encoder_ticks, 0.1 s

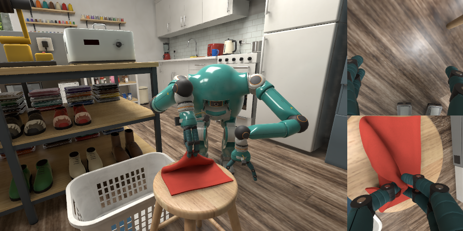R joints 117 41 -36 70 55 -94 15, 786 -88 539, 34 16 -93, 83 42 38, 0, tips 0 -13 145, 12 2 146, -12 1 147. L joints 87 52 -56 109 -123 91 -19, 515 120 280, 0 0 -100, 0 -100 0, 126, tips 0 75 145, 12 -74 147, -12 -74 147. Torso joints 16. Camera 1347 -17 847, -93 -22 -28, -21 98 -4
3382,2513,1641,2841,2677,980,2216,0,0,-13,145,12,2,146,-12,1,147,3039,2642,1407,3291,649,3079,1836,126,0,75,145,12,-74,147,-12,-74,147,16

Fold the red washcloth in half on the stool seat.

3398,2475,1627,2750,2659,1026,2179,0,0,3,138,12,-8,141,-12,-10,141,3039,2642,1407,3291,649,3079,1836,126,0,75,145,12,-74,147,-12,-74,147,16
